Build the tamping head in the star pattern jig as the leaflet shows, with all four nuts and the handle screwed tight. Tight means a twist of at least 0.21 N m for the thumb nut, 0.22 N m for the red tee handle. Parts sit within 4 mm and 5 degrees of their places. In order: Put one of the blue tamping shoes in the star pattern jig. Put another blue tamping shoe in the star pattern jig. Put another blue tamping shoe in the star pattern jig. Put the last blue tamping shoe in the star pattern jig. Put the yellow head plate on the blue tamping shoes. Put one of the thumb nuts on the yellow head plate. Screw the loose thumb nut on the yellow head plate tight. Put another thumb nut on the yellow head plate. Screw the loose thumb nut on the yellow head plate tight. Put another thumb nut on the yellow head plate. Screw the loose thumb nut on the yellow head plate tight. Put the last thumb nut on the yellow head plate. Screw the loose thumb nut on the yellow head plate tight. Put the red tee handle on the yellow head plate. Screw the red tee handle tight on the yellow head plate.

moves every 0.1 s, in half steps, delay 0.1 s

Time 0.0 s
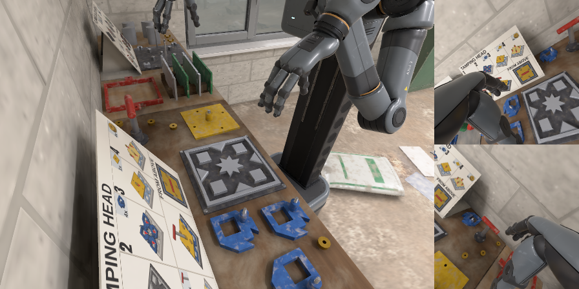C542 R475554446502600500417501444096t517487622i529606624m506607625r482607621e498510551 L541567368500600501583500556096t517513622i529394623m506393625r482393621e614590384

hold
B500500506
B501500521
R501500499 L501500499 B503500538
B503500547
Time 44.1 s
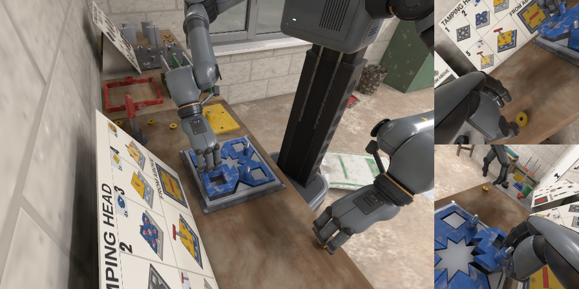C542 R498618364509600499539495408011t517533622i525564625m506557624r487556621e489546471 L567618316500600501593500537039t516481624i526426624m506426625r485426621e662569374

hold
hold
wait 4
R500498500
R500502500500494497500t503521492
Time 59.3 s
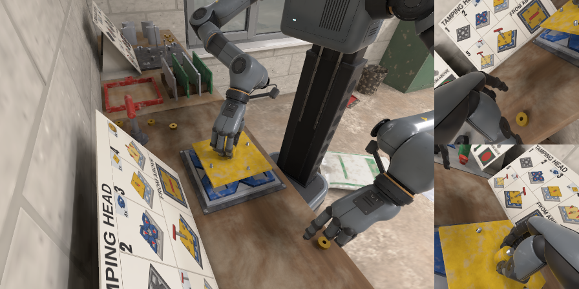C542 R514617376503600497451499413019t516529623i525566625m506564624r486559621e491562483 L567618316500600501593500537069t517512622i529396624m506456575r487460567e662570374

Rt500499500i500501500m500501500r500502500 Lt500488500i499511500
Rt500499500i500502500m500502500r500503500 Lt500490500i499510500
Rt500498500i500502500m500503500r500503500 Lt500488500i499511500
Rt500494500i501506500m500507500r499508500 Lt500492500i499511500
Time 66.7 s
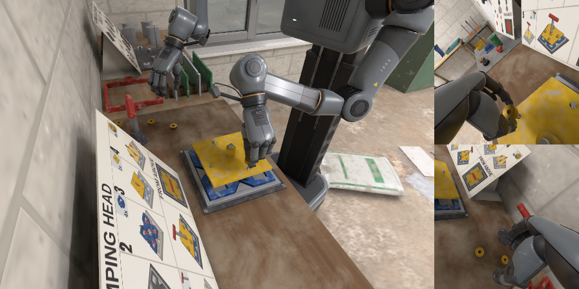C542 R464604436502600501446502416045t517516624i526578625m506578625r485578621e490527541 L525610362499600500469500595011t516473623i525436625m506455564r487458557e601592402

L500504500
L499508498
L499510498
L500508500
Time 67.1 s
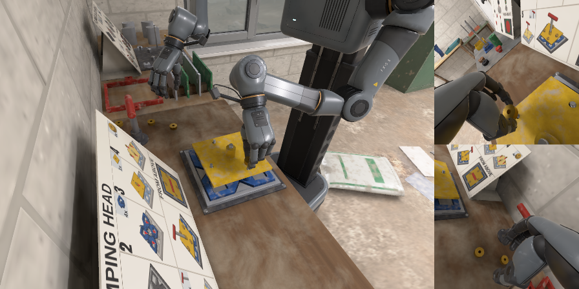C542 R464603436502600501446502416045t517516624i526578625m506578625r485578621e490527541 L525611362499600500470500595011t516473623i525436625m506455564r487458557e601592402

L500508500
L500508500
L500508500
L500506500
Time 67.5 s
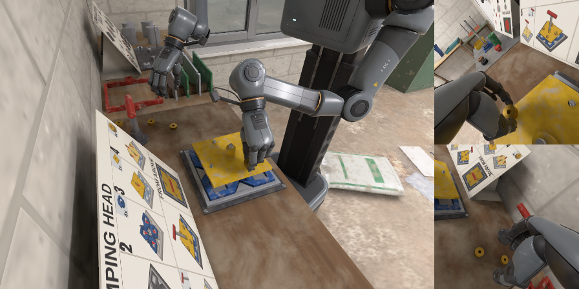C542 R464603436502600501446502416045t517516624i526578625m506578625r485578621e490527541 L524613362499600500470500595011t516473623i525436625m506455564r487458557e602592403

L500506500
L501508502
L500500500
L500498500
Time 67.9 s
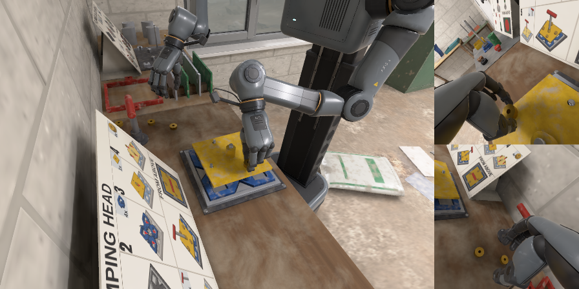C542 R464603436502600501446501416045t517516624i526578625m506578625r485578621e490527541 L524614362499600500470500595011t516473623i525436625m506455564r487458557e602593403

hold
hold
hold
hold
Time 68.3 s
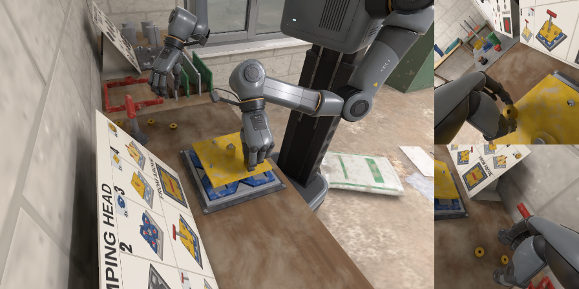C542 R464604436502600501446502416045t517516624i526578625m506578625r485578621e490527541 L524614362499600500470500595011t516473623i525436625m506455564r487458557e602593403

L500502500500508500500t505484496i499517494r500499500
L500502500500522500500t505489498i499512496
L500502500500542500500t504491498i499510497
L499502498500562500500t504489498i499512497e561506467
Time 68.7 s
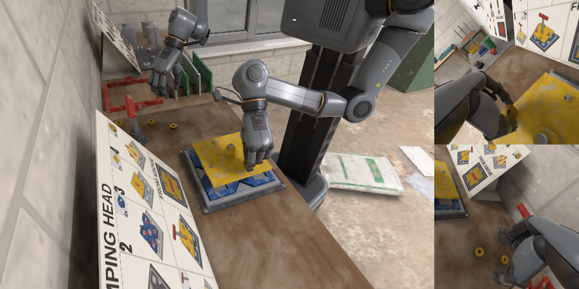C542 R464604436502600501446502416045t517516624i526578625m506578625r485578621e490527541 L524614362499600500481500598012t518474623i525436625m506455564r486457557e604593402

L500504497501584502500t503486497i499513496e583500447
L500504497501598502500t503484496i499515495
L499504498500606500500t503482495i499516494
L499504498500608500500i499517494e581472438
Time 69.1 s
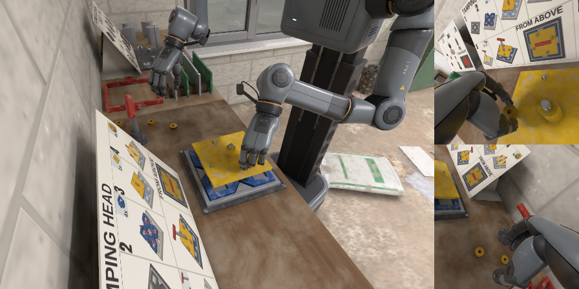C542 R464603436502600501446502416045t517516624i526578625m506578625r485578621e490527541 L525614362500600501536500593012t518474623i525436625m506455564r486457557e620593393

L499502498503606500500t503482495
L499498498503606500500i498518494
L499498498501606502500
L498498497502606503500
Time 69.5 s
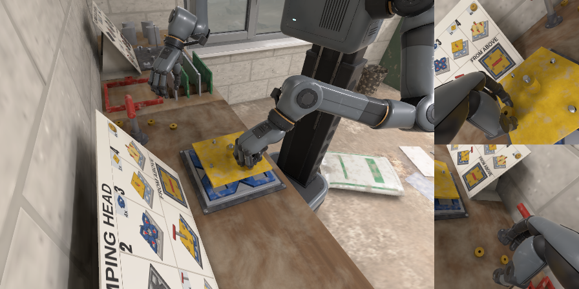C542 R464603436502600501446501416045t517516624i526578625m506578625r485578621e490527541 L525615362502600501596498528008t519471623i525439624m506455564r486457557e634585379

L498498497501608502500t500483495i499514494
L495498497501606502500e461446444
L495498497503606500500
L493496498503608500500
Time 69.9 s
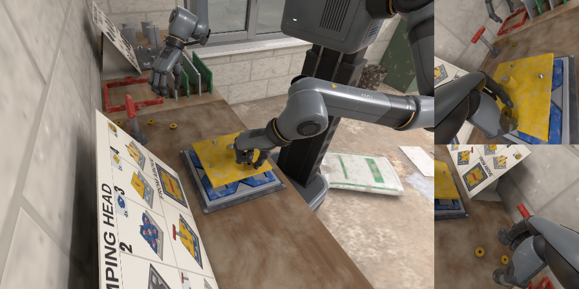C542 R464603436502600501446501416045t517516624i526578625m506578625r485578621e490527541 L526615361502600500586498450008t519472623i525440624m506455564r486457557e632572364

L494498499503608500500
L493498501501606502500
L492498503501606502500
L492498506502608499500e395460506
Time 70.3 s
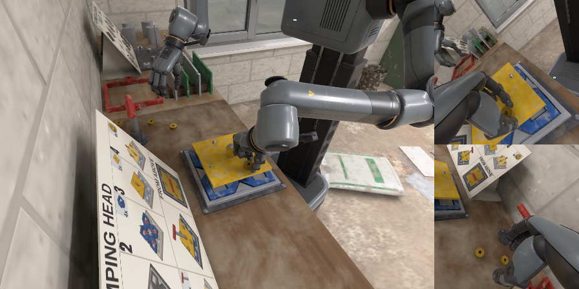C542 R464603436501600501446502416045t517516624i526578625m506578625r485578621e490527541 L526615360501600499523499403008t519472623i525440624m506455564r486457557e614564359

R497502502 L491498507502610499500t499483495i499513495e399448508
L492498509500608500500e410432505
L493498511500608500500e418420506
L494498512500608500500e428420509
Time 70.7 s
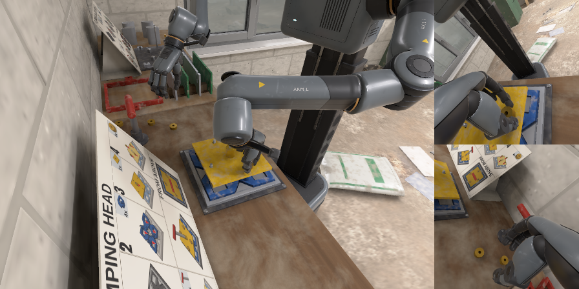C542 R464603436501600501446502416045t517516624i526578625m506578625r485578621e490527541 L525615360500600499445499417008t519472623i525440624m506455564r486457557e594553360

L494498512500608500500e443432512
L497498512502610499500e457442511
R501498502 L499498511502608499500e478456505
L500500513500600500500t497483495e483456501
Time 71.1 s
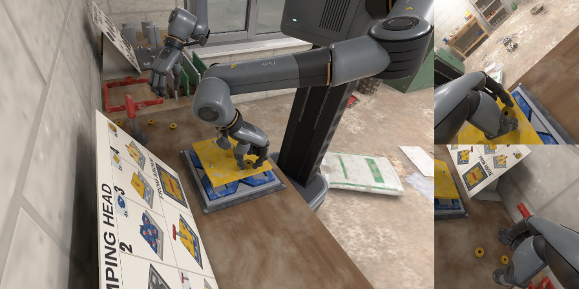C542 R464604436502600501446502416045t517516624i526578625m506578625r485578621e490527541 L524614360499600499401499483008t519472623i525440624m506455564r486457557e582538361

L500500513499564498500e493466501
Le492488503
R500500503 L503500513502504499500
R501500502
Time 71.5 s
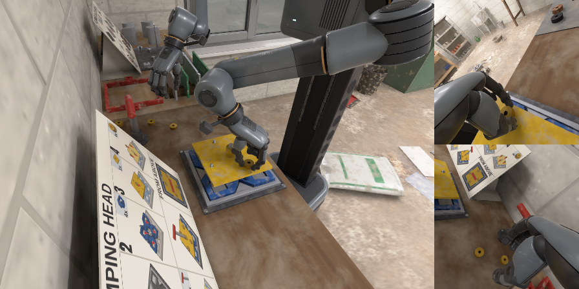C542 R464603436502600501445502416045t517516624i526578625m506578625r485578621e490527542 L523614360499600498402500520008t517472623i525440624m506455564r486457557e580531361

L501498502500500500500
hold
hold
hold
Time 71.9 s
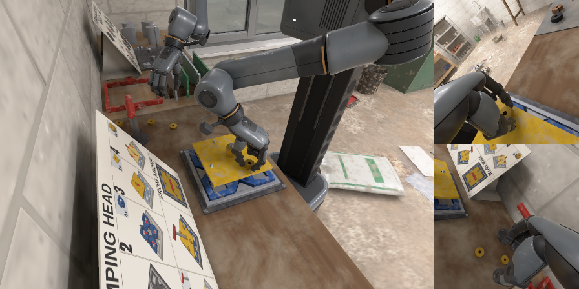C542 R464604436502600501445502416045t517516624i526578625m506578625r485578621e490527541 L523614360499600498402499520007t516471623i525440624m506455564r486457557e581531361

L501498502
hold
hold
hold
Lt502484496i499512496
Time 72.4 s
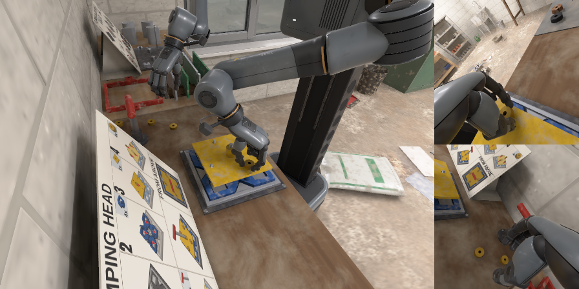C542 R464604436502600501445502416045t517516624i526578625m506578625r485578621e490527541 L523614360499600499402499520007t515471623i525440624m506455564r486457557e581531361

Lt501492498i500506498
Lt500500499i500499500
Lt500501500
Lt500501500i500498500
L501498502t500501500i500498500
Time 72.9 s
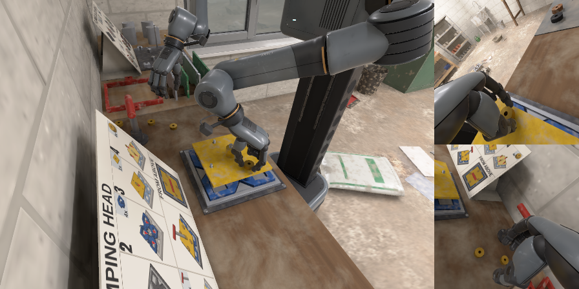C542 R464604436502600501446502416045t517516624i526578625m506578625r485578621e490527541 L523614360499600499402499520011t515474623i525439624m506455564r486457557e581531361

L500498503t499502500i500497500
R498500501 Lt500508500i501489500m500501504r500502504
Lt501508500m500502507r500501505
Lt502505501i501492501m500502508r500501505
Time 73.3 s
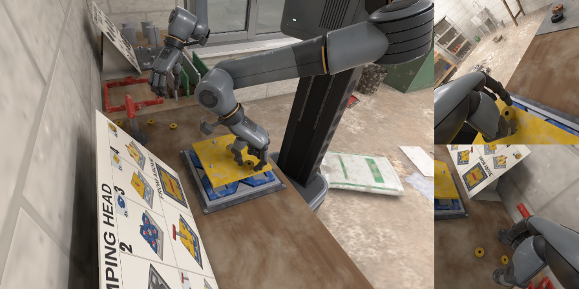C542 R464604436502600501446502416045t517516624i526578625m506578625r485578621e490527541 L524614360499600499402500520018t515478623i525432624m506456566r487458559e581531361

Lm500500506r500501505
L500494503m500499504r500501505
L502488512t500499500m500499503r500501504
L502480512502502499500
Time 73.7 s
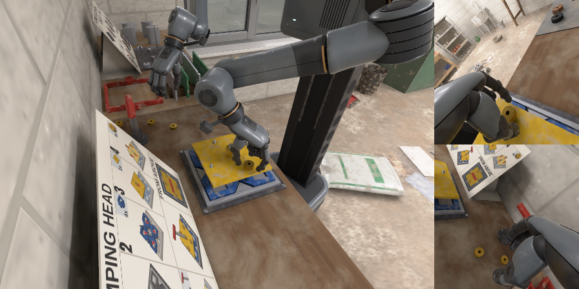C542 R464604436502600501446502416045t517516624i526578625m506578625r485578621e490527541 L523613361499600498402500520024t517482624i526426625m506456573r487459565e581531361

L501474504
L498478501500468500500
L497490502500420500500
L497498502500394500500e503516500
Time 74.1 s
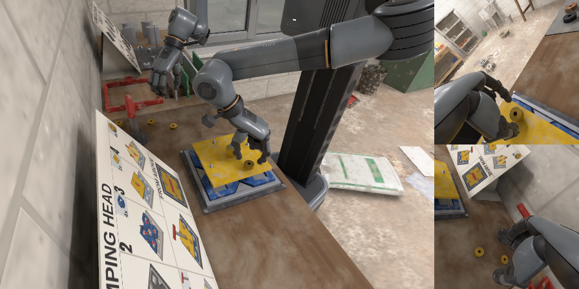C542 R464603436502600501446501416045t517516624i526578625m506578625r485578621e490527541 L523609362499600499400499503023t517481624i526426625m506456575r487460566e581530360

R502500499 L499502498500392500500
L498500497501396502500e529506482
R502498499 L498500497501396502500
L499500496501394502500e555498467
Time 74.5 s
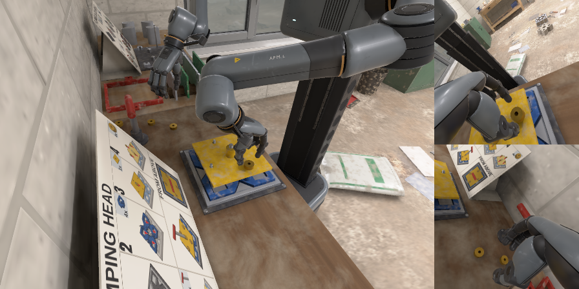C542 R464603436502600501446502416045t517516624i526578625m506578625r485578621e490527541 L523609361500600498429499429023t517481624i526426625m506456575r487460566e584532359

L499500496501396502500
L499498496501396502500e583488463
L500500497501396502500
L502500496501396502500e590476472
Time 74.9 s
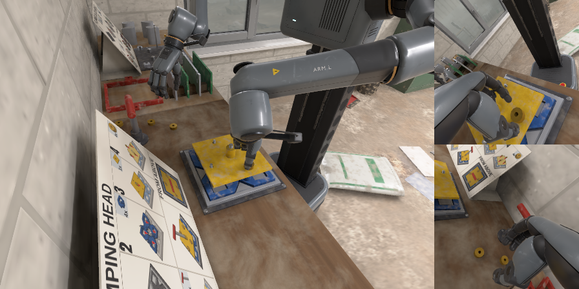C542 R464604436502600501446502416045t517516624i526578625m506578625r485578621e490528541 L524609360501600499492499400023t517481624i526426625m506456575r487460566e598531351

R500500503 L502500496501396502500
L503500498501402502500
L504500499501416502500e556458494
L502500499500424503500
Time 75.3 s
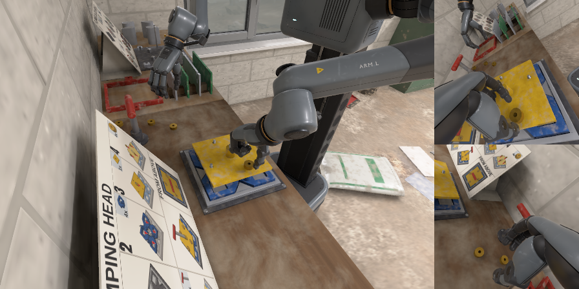C542 R464603436502600501446502416045t517516624i526578625m506578625r485578621e490527541 L525609360502600500570499428023t517481624i526426625m506456575r487460566e616525347

R500500500 L500500500500438503500e517446502
L501500502500452503500
L503498500498458501500e501462504
L504500502500460500500
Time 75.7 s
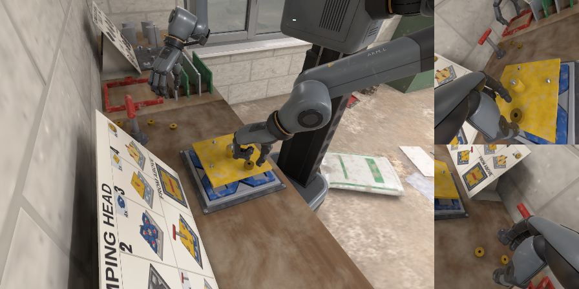C542 R464604436502600501446502416045t517516624i526578625m506578625r485578621e490527541 L525609360501600501592499462023t517481624i526426625m506456575r487460566e621514347

L502500503501460502500
R502500499 L504502502501448502500
L504500499500432500500
L502500499498422501500
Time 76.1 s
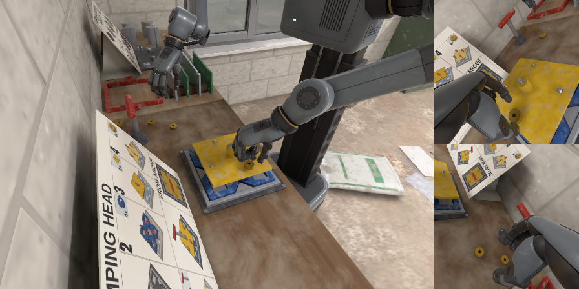C542 R464603436502600501446502416045t517516624i526578625m506578625r485578621e490527541 L526609361502600501600498495023t517481624i526426625m506456575r487460566e626519347

L502500499498412501500e498552501
L501500502498402501500
L500500503498396501500e447546504
L500500503498394501500
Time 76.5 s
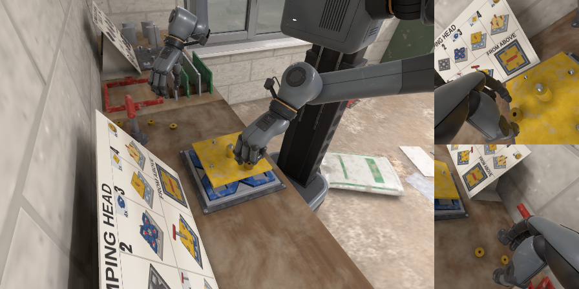C542 R464603436502600501446502416045t517516624i526578625m506578625r485578621e490527541 L526609362500600502575499566023t517481624i526426625m506456575r487460566e627531347

L501500504499396498500e419542513
L502500506499396498500
L499500506499396498500
L499502506500404497500e425542531
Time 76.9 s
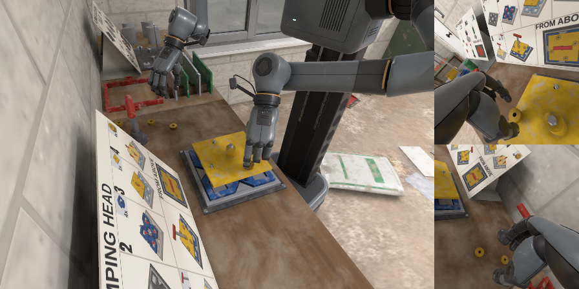C542 R464603436502600501446502416045t517516624i526578625m506578625r485578621e490527541 L525609362497600501505499600023t517481624i526426625m506456575r487460566e611541349

L502502506499440496500
L501504504
L503510500
L503516498
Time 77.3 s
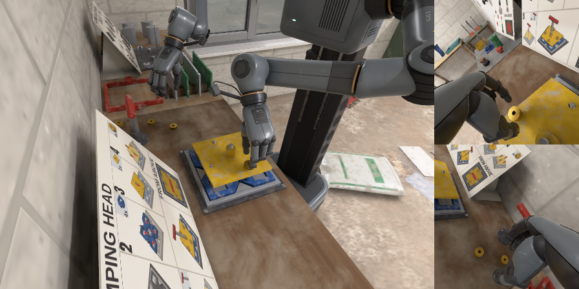C542 R464604436502600501446502416045t517516624i526578625m506578625r485578621e490528541 L524609363499600500469500595023t517481624i526426625m506456575r487460566e601547354

L500520500
L498518501
L498514501
L500508500
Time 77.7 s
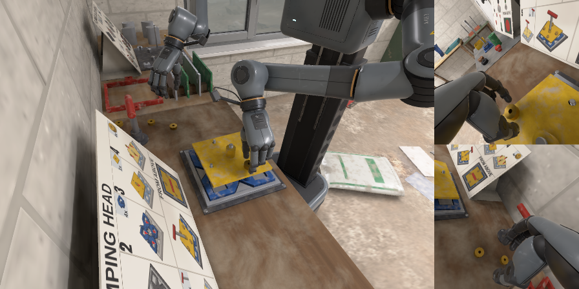C542 R464603436502600501446502416045t517516624i526578625m506578625r485578621e490527541 L525614362499600500469500595023t517481624i526426625m506456575r487460566e601548354

L501504502
hold
L500500500
hold
Lt500497500i499503500
L502500499500504500500t500491500i499509500
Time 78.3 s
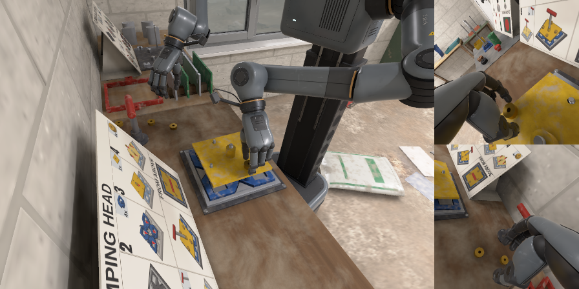C542 R464603436502600501446502416045t517516624i526578625m506578625r485578621e490527541 L525614363499600500470500595023t517481624i526426625m506456575r487460566e601549355

L502500499500508500500t500488500i499512500
L500500500500518500500t501497499i500503499
L500500500501532502500t501494498i500507498m500500498r500500499
L499500498501562502500t501488496i499513495m500500497r500500497e541466478
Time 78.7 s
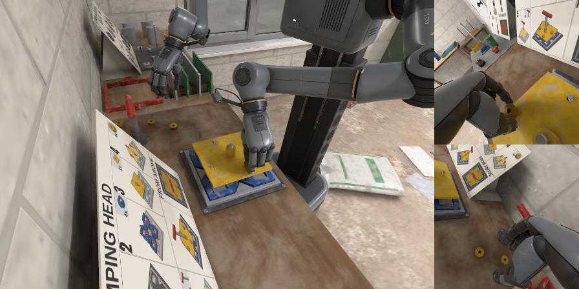C542 R464603436502600501446502416045t517516624i526578625m506578625r485578621e490527541 L525615362499600500477500597012t516473624i525433626m506456575r487460566e602548354

L500500497500588500500t501484495i498517494
R501500502 L500498497500600500500m500500497r500500497
L500498497501602502500t503484496i499516495m500500497r500500497e575452479
L498498497501602502500m500500497
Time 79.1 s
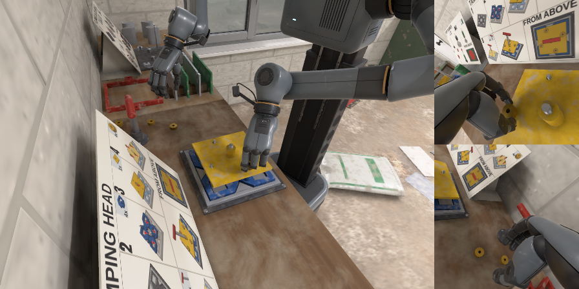C542 R464604436502600501446502416045t517516624i526578625m506578625r485578621e490527541 L525615362500600501535500594009t516471623i525435624m506456572r487459563e614540349

L498498497501602502500m500500497r500500497
R499500498 L498498497501602502500m500500497r500500497e542450495
R500500500 L497498500501600502500
L497500500501584502500m500500497r500499497
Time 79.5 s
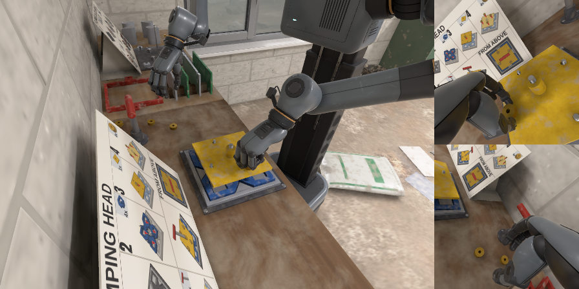C542 R464603436502600501446502416045t517516624i526578625m506578625r485578621e490527541 L526615361500600501586499550009t516471623i525436624m506456568r487459560e627530347

L496500501501568502500
L495500504502560499500
L495500504502550499500m500499498r500499499
L495500504501534502500
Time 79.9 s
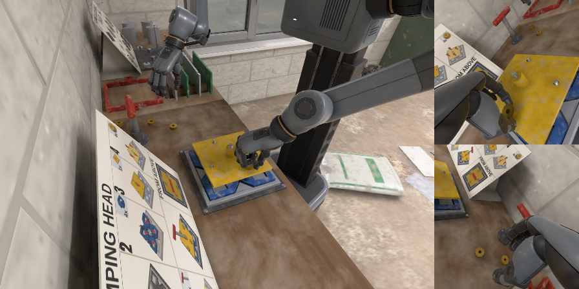C542 R464603436502600501446502416045t517516624i526578625m506578625r485578621e490527541 L526615361501600501600499492009t516471623i525436624m506456565r487459557e621517347

L496502508502526499500
L494498499500522500500e402420544
R497500502 L495496494497520500500e462476520
L499498498499522498500t505482494i499513495r500499500e491504502
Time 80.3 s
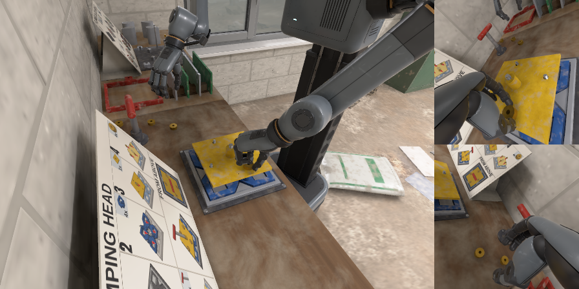C542 R464604436502600501446502416045t517516624i526578625m506578625r485578621e490527541 L525615360500600501593501464010t515473623i525437624m506455563r486458556e602499353

L500498500500522500500e490508500
L500500500502522499500e490510500
R500502500 L498500501502522499500t502484495i499515495
L497498502500536500500e482510504
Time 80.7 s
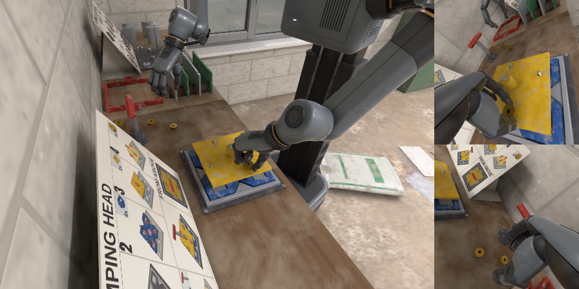C542 R464603436502600501446502416045t517516624i526578625m506578625r485578621e490527542 L525615360500600501587500451010t517472623i525436624m506455563r486457556e600500354

L495498504498568501500t502487497i499513496e470528504
L497498505500594500500t502484496i499514495e460550504
L497498505500602497500t502483495i499514495e458566505
L497498505500602497500t502482495e456574509
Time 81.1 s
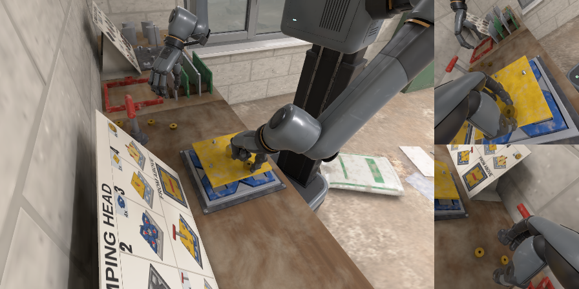C542 R464603436502600501446501416045t517516624i526578625m506578625r485578621e490527541 L525615360500600500560500420010t517473623i525436624m506455563r486457556e595506354

L498498507499602498500e457578514
Re502500499 L498498507500602500500e452570523
L499500506500600500500
L498500507499602498500e440534543
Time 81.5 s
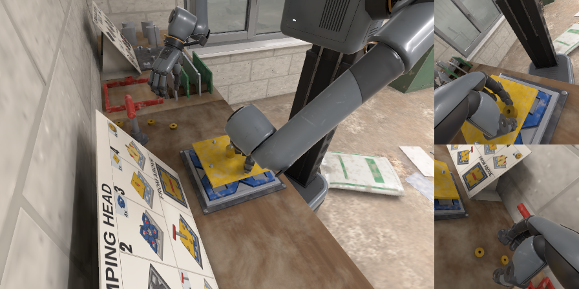C542 R464604436502600501446502416045t517516624i526578625m506578625r485578621e490527541 L524615360500600499487499401010t517472623i525437624m506455563r486457556e585522357

L499498508499602498500
L501500507499602498500
L502500509499602498500
L503500508500604500500
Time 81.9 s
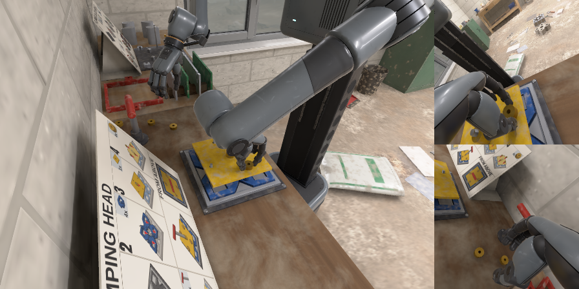C542 R464604436502600501446502416045t517516624i526578625m506578625r485578621e490528541 L523615360500600499415499447010t517472623i525436624m506455563r486457556e574525365

L502500506500602500500e485462517
L502500506500584500500
L502500506500542500500
L502500506500512500500
